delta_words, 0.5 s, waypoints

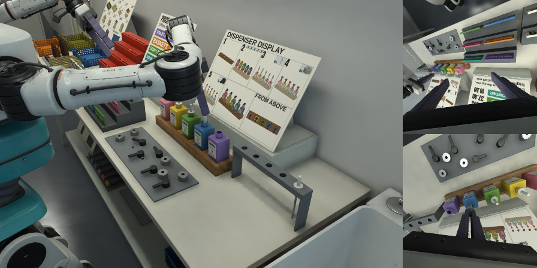R 9 454 915, 26 97 3, -10 -1 99, 7. L -356 355 1237, 59 77 -22, -32 48 81, 128. Base. Camera 1445, 0 51 86, 100 0 0

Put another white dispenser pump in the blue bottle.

R down 13 close 7 L right 0 B500500500
